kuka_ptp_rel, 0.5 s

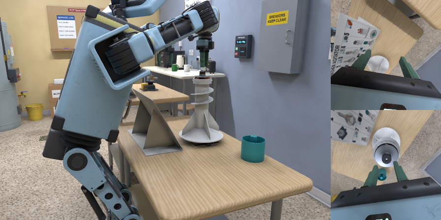R joints 136 2 -101 68 -64 90 112, 513 34 410, 0 0 -100, 75 67 0, 42. L joints 131 67 -89 112 105 -105 -25, 420 354 400, 0 0 -100, 95 31 0, 80. Torso joints 452. Base. Camera -125 -1123 494, 34 91 -24, 94 -35 -1

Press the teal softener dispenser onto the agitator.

R: PTP_REL {A1 0.86, A2 11.43, A3 -3.08, A4 5.63, A5 -0.92, A6 -0.74, A7 -9.82}
L: PTP_REL {A1 0.47, A2 0.12, A3 0.30, A4 0.03, A5 0.23, A6 -0.36, A7 0.01}
SET_torso({t1 -2.2})
